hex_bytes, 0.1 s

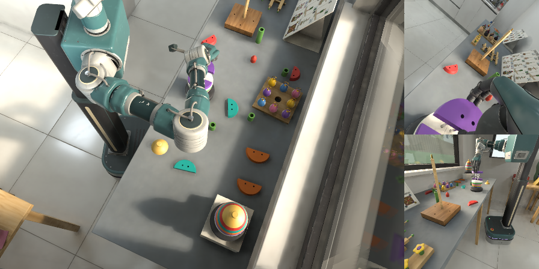R 46 1065 753, 3 100 6, 38 -6 92, 47, tips 15 15 124, 23 77 125, 6 78 125, -10 43 56, -22 42 51. Base. Camera 2061, 3 93 38, 100 -4 0

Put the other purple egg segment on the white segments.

8018038087F180080FA83800800800800800800800800800800800800800800800800800800
